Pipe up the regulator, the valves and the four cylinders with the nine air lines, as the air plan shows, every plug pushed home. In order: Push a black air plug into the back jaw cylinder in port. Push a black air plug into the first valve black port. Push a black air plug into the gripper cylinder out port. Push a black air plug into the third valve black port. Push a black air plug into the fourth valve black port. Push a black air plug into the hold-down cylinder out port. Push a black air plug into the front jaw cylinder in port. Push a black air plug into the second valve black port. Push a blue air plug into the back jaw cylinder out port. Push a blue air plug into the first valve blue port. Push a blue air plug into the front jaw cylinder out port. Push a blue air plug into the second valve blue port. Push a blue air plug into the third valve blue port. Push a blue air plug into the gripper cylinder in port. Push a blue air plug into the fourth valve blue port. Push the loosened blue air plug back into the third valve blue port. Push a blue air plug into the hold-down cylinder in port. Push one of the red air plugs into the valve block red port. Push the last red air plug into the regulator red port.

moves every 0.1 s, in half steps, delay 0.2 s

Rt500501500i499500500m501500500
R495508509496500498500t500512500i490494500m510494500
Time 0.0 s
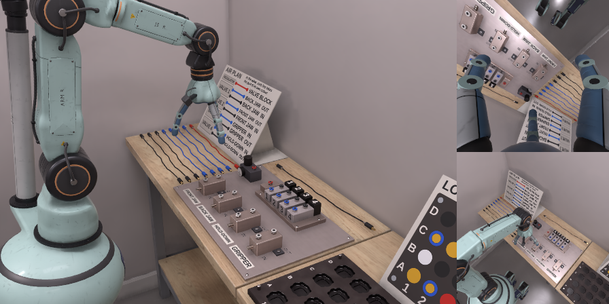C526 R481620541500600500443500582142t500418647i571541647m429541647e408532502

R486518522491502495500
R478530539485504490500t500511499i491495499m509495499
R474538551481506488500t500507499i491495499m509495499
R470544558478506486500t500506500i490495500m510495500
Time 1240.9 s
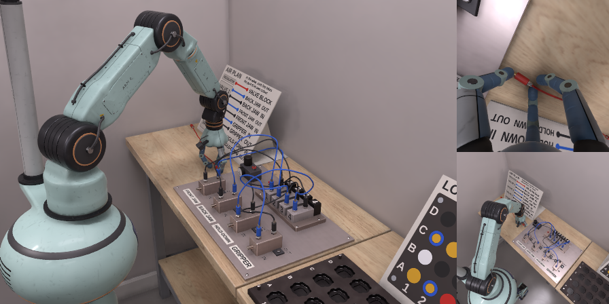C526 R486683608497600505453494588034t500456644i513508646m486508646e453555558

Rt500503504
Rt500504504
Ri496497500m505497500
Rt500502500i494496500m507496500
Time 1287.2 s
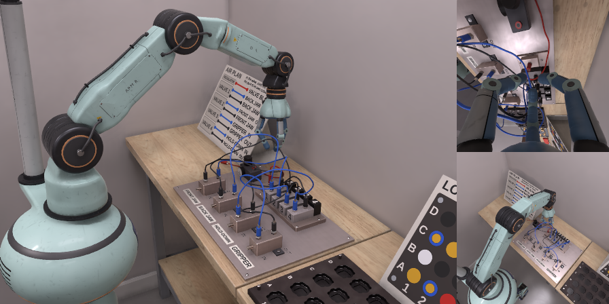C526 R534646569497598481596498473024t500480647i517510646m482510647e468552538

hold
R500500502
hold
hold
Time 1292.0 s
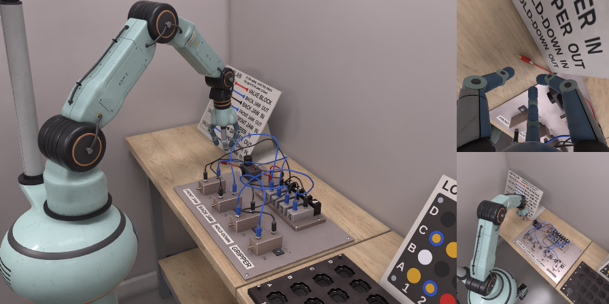C526 R497666611507599507580498440033t500457647i513508646m487508647e451548554

R503526510
R503530510498498500500
R503530508
R505528506
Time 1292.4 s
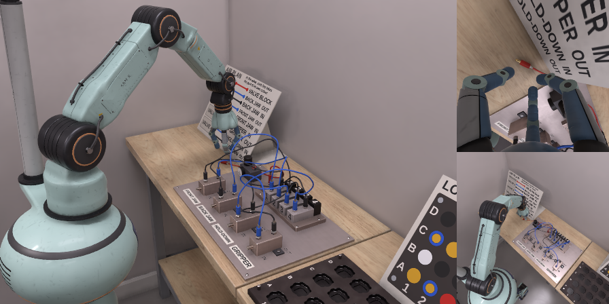C526 R498671613507600506581498441033t500457647i513508646m487508647e452553556

R504528504500498500500
R504528502
R504528502
R504522502
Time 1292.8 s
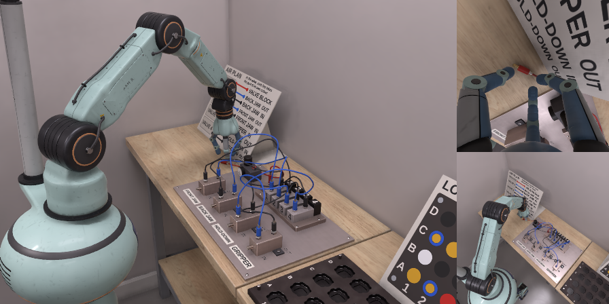C526 R499677614507600506581498442033t500457647i513508646m487508647e454557559

R502516502
R500508502
hold
hold
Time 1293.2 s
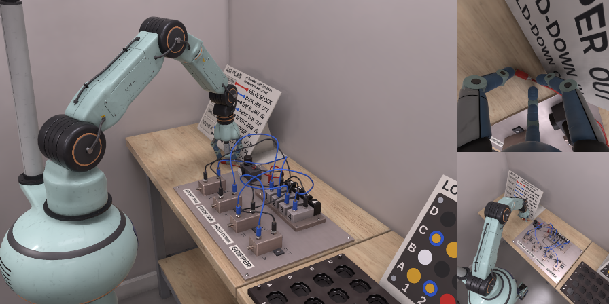C526 R499680615507600506581498442033t500457647i513508646m487508647e455560560

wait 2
R500504500
R500506500
R500508500
R500506500
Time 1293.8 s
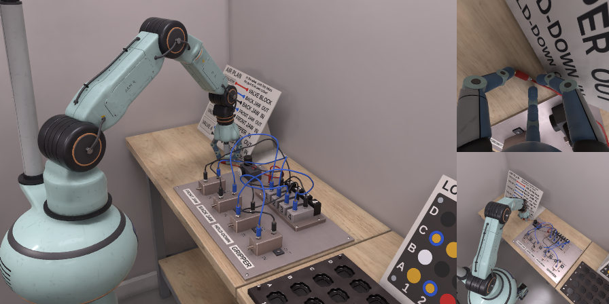C526 R499681615507600506581498442033t500457647i513508646m487508647e455560560

R500506500
R500506500
hold
hold
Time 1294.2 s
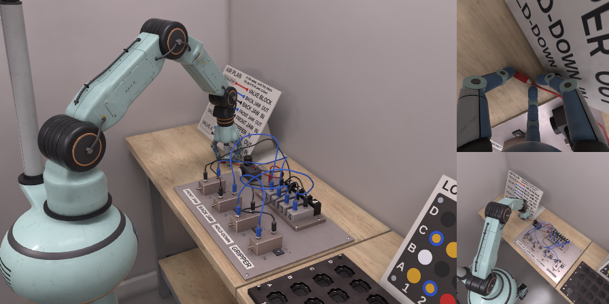C526 R499682615507600506581498442033t500457647i513508646m487508647e456561561

hold
R500504500
R500506500t500501499
R500506500
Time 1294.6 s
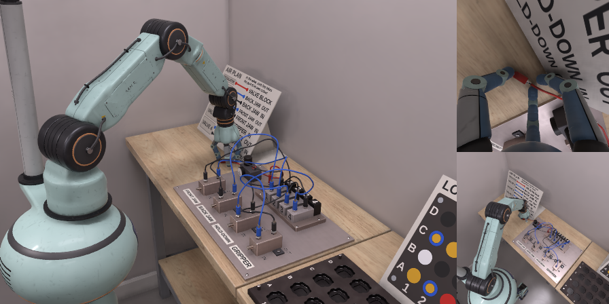C526 R499683615507600506581498442033t500457647i513508646m487508647e456561561

hold
Rt500501501
hold
Rt500501502
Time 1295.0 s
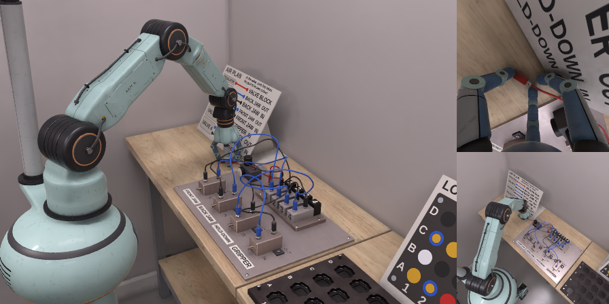C526 R499683615507600506581498442033t500457646i513508646m487508647e456561561

R500504500t500501502
Ri494496500m507496500
Rt500500501
Rt500499500i494497500
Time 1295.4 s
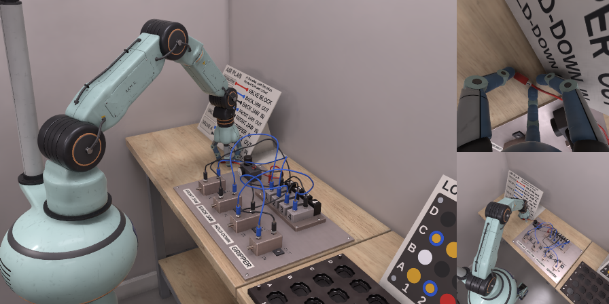C526 R499683615506600507581499442031t500458648i513507647m487508647e456561561

Rt500498499m503498499
Rt500497498
Rt500497497
hold
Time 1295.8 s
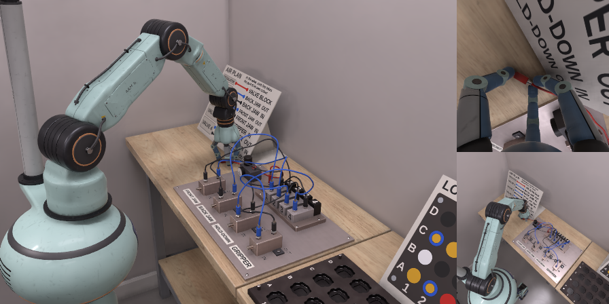C526 R499683615506600507581499442025t500456646i508504647m492505647e456561561

Rt500499499
Rt500502502
Rt500504503
hold
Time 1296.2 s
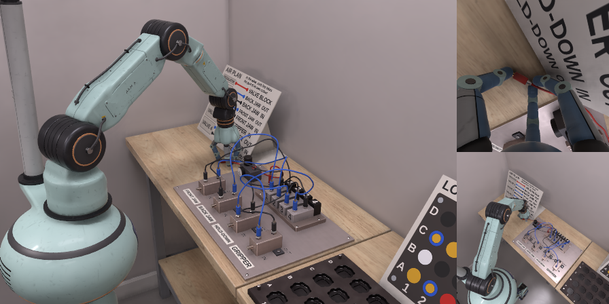C526 R499683615507600506581498442025t500456645i508504647m492504647e456561561

hold
hold
hold
hold
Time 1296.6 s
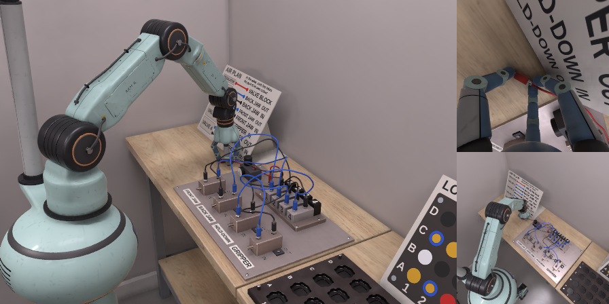C526 R499683615506600507581499442024t500457647i508505647m492505647e456561561

hold
hold
R500500498
R500494498
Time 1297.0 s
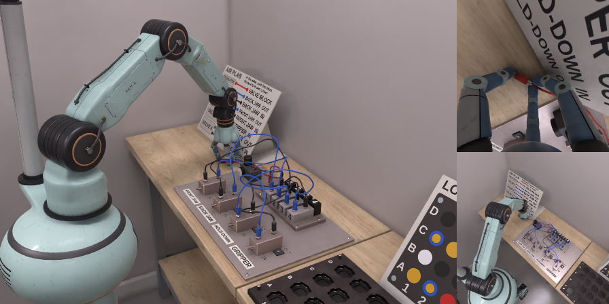C526 R499683615506600507581499442024t500457647i508505647m492505647e456561561

R502488496
R501482494500500498500t500501500
R500480496
R500478498
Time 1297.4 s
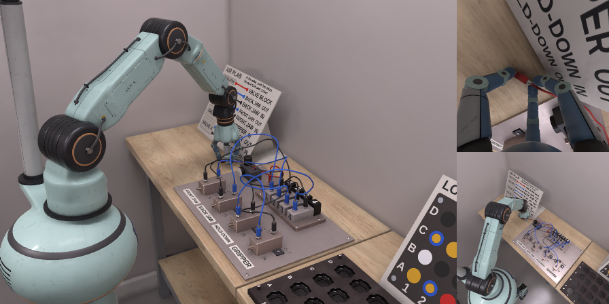C526 R499680614507600506581498442023t500459647i508504647m492504647e455559560

R500478496
R500480496
R500480496
R500480496
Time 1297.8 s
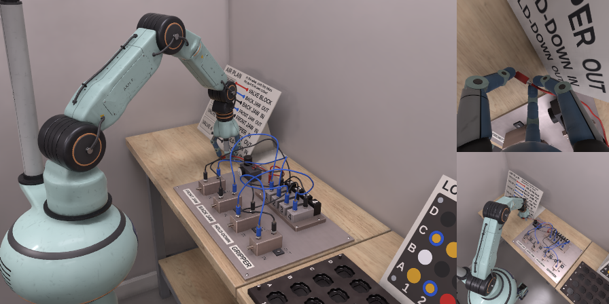C526 R499675613507600506581498442023t500459647i508504647m492504647e454556558

R500480496
R502482496
R502486498
R500492498
